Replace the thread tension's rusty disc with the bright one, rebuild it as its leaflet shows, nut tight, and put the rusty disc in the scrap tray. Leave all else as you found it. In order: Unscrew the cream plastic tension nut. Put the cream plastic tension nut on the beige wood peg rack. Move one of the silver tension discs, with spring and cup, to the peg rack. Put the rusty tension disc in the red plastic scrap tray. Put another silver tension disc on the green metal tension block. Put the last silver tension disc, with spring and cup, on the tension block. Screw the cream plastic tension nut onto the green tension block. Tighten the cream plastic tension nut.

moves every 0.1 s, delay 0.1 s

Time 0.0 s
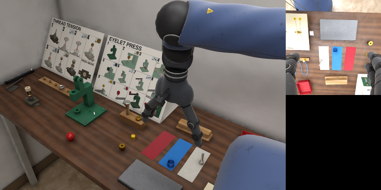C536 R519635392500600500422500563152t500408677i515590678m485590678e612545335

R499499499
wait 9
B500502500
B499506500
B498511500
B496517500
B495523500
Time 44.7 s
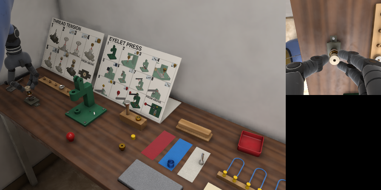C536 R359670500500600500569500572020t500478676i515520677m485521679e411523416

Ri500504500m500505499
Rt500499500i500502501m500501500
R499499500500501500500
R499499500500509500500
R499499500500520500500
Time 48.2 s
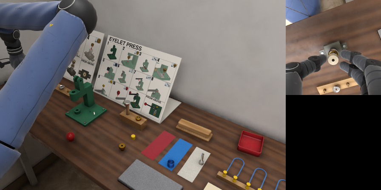C536 R360670500500600500449500586031t500473677i515525678m485526678e447566438

hold
R499499499
hold
R500499499
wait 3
Rt500505500i500494500m500494500
hold
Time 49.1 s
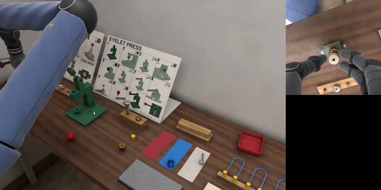C536 R360670500500600500448500586031t500473677i515525678m485526678e448566438

Rt500505500i500494500
Rt500505500i500494500m500494500
Rt500499500i500494500m500494500
Rt500499500i500494500m500494500
R499499500500495500500i500499500m500494500e496491496
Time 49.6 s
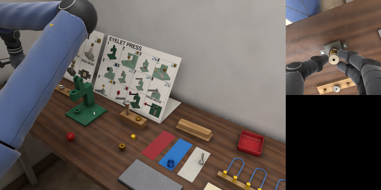C536 R360670500500600500448500586018t500478677i515518679m485518678e448566438

R499499499500484500500t500501500i500497499m500499500e492480492
R500499498500471500500t500506498i500495498m500497498
R501499499500460500500t500510497i500491497m500494497
R501499499500453500500t500512496i500489496m500491496
R501498499500450500500
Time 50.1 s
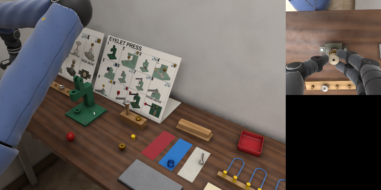C536 R360670500500600500420500560015t500479676i515516679m485515678e445559435

R501498500500449500500i500488495m500491496e492484493
R500498500500448500500
R500497500500448499500
R500497500501448500500m500491497e489482491
R500497500501448500500
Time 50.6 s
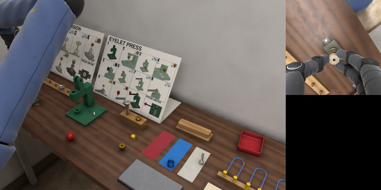C536 R361670500501600500404501472013t500480676i515516679m485515678e440551432

R500497500500448500500
R500498501500449500500e486482492
R500498501500448500500
R500497500501448500500
R500497501501448500500
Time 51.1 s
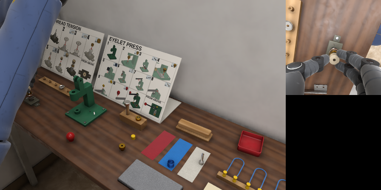C536 R360670501500600500467500406013t500480676i515516678m485515678e433541427

R500497501501447500500e481481489
R500496500501446500500
R499496500501445500500
R499496500500445500500
R499496500500446500500e476482489
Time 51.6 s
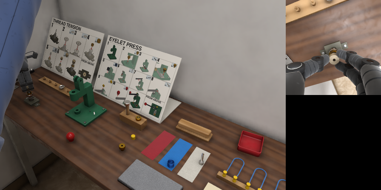C536 R360670501500600500559500419013t500480676i515516678m485515678e423531421

R498496500501449500500
R498496499501453500500
R498496499501456500500e490493495
R498496499500456500500e502500500
R498496499500457500500
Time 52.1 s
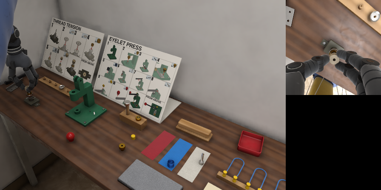C536 R360670500500600500600500497013t500480676i515516678m485515678e412524417

R498497499500457501500e503501500
R498496498500457500500e502500499
R498497498500461500500e503501500
R497497499500477500500
hold
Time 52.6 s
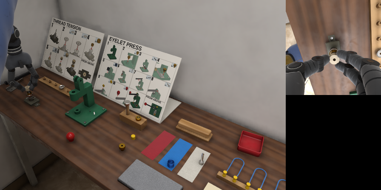C536 R360670500500600500574500567013t500481676i515516679m485515678e413524416

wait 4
Ri500487495m500489496
hold
hold
R499499499500500500500
hold
hold
hold
R499499499
hold
hold
hold
R499499499
hold
hold
hold
Ri500488496m500491497
Rt500504498i500494498m500496498
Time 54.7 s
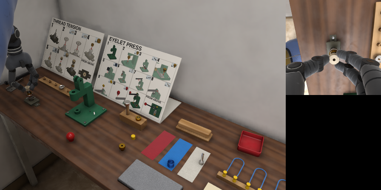C536 R360670500500600500570500572013t500480676i515516678m485514678e413524417

Rt500499500i500501500m500501500
Rt500498500i500502500m500502500
Rt500497500i500503500m500503500
Rt500496500i500503500m500503500
Rt500494500i500508499m500510499
Rt500497500i500509499m500511499
Rt500498500i500506499m500508499
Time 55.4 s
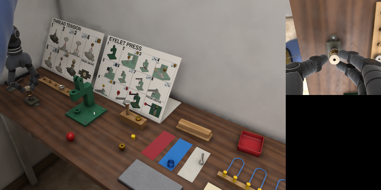C536 R360670500500600499570500572023t500475676i515521678m485519678e413524417

Ri500502500m500503500
hold
R499498500500507500500m500499500
R498496499501518500500i500499500
R497496500501532500500
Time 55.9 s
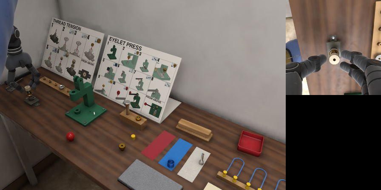C536 R360670500500600499572500569031t500473676i515526678m485527678e413524417

R497498500500545500500
R499499501500552500500
R499500501500553500500
R499499500500553500500e520518511
R500500500500554500500
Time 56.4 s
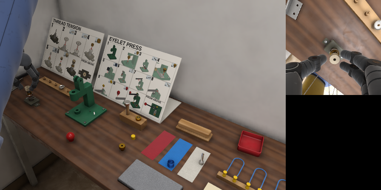C536 R359669501500600500600500496031t500473676i515526678m485526677e424532421

R500500500500553500500
R500500500500552500500e516518511
R501499500500551500500
R501499500500551499500
R500500499500551499500
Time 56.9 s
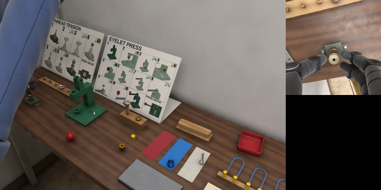C536 R360669501499600501553501415031t500473676i515526678m485526677e434541427

R500500499500550500500e512518509
R500499499500551500500
R500499499500551500500
R500500499500551500500
R500500498499551500500e509517508
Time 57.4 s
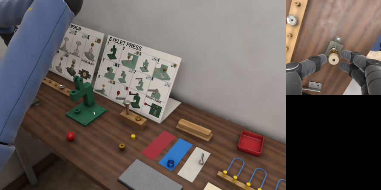C536 R361669500500600501462501407031t500473676i515526678m485526677e441551431

R500500498499551500500
R499499498500550499500
R498500498500549500500
R498500499500548500500e506516507
R499500499500548500500
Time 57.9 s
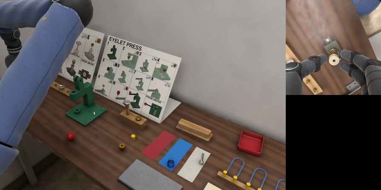C536 R361670500500600501403500475031t500473676i515526678m485526677e446560435

R498499498500549500500
R498499498500549500500e504515506
R498500498499548500500e498500501
R498500498500546500500e496494499
R498498498500540500500
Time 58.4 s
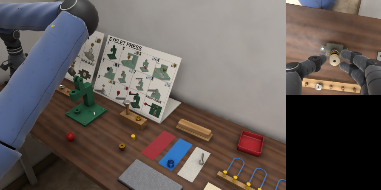C536 R360670499500600500420500560031t500473676i515526678m485526677e448566437

R498499499500524500500
hold
R499499500500501500500
hold
Rt500504500i500496500m500496500
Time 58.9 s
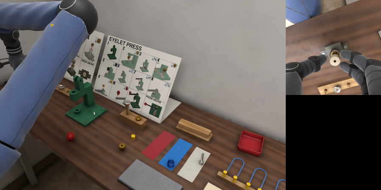C536 R360670499500600500449500586031t500473676i515526678m485526677e448566438

hold
Rt500504500i500496500
Rt500504500i500496500m500496500
Rt500504500i500496500
Rt500504500i500496500m500496500
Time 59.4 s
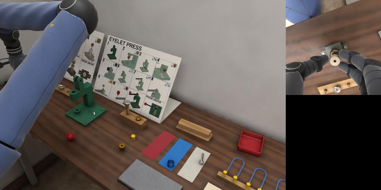C536 R360670499500600500448500586021t500478676i515521678m485522678e448566438

Rt500504500i500496500m500501500
Rt500499500i500496500
R499500499500498500500t500499500i500496500e498496498
R500500499500487500500t500501500i500500499m500499500e493481492
R500499499500475500500t500506498i500497498m500496499
